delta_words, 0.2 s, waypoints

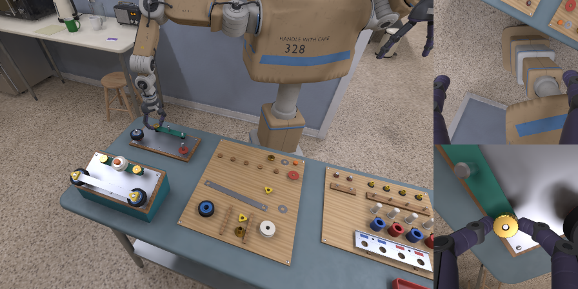R -283 722 840, 0 100 0, -78 0 -62, 24, tips 0 -21 146, 0 20 146. L 574 312 702, 0 100 0, -99 0 -11, 126, tips 0 75 146, 0 -74 147. Base. Camera 1653, 0 71 70, 100 0 0

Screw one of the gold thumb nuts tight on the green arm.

R right 0 cw 5 close 13t500508497i500486495 L right 0 B500500500
